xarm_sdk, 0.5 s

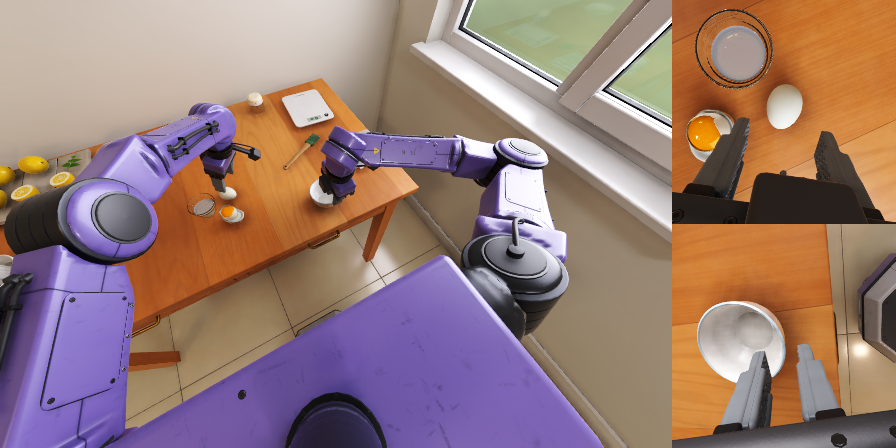R 446 -207 859, 19 0 -98, -98 0 -19, 26. L 656 57 860, 18 25 -95, 82 -58 0, 61. Camera 107 -31 1389, 42 -23 -88, -47 -88 0
right.set_servo_cartesian([446.0, -207.4, 858.8, -169.2, 0.2, -89.9])
right.set_gripper_position(234)
left.set_servo_cartesian([656.3, 56.8, 859.9, 179.9, -17.9, 54.8])
left.set_gripper_position(549)

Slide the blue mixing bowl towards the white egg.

right.set_servo_cartesian([457.1, -209.4, 806.4, -169.0, -0.4, -89.9])
left.set_servo_cartesian([656.3, 56.8, 860.0, 179.9, -17.8, 54.8])
